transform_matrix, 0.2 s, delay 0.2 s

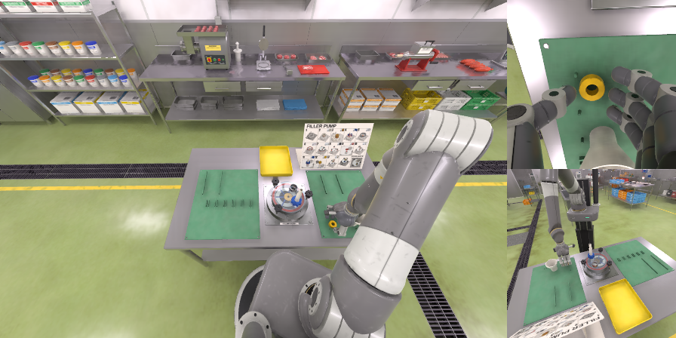R 465 -71 37, 3 1 -100, 94 35 3, 43, tips 0 -32 174, 30 34 178, 0 33 178, -30 34 177. Base. Camera 8 187 911, 55 25 -80, 41 -91 0
matrix: -0.347 0.938 0.030 0.465 0.938 0.346 0.013 -0.071 0.002 0.033 -0.999 0.037; gripper: 0.043; thumb: 0.000 -0.032 0.174; index: 0.030 0.034 0.178; middle: 0.000 0.033 0.178; ring: -0.030 0.034 0.177
base: 0.000 0.000 0.000

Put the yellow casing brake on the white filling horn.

matrix: -0.347 0.937 0.033 0.465 0.938 0.346 0.013 -0.071 0.001 0.035 -0.999 0.022; gripper: 0.052; thumb: 0.000 -0.039 0.176; index: 0.030 0.036 0.178; middle: 0.000 0.036 0.178; ring: -0.030 0.036 0.178
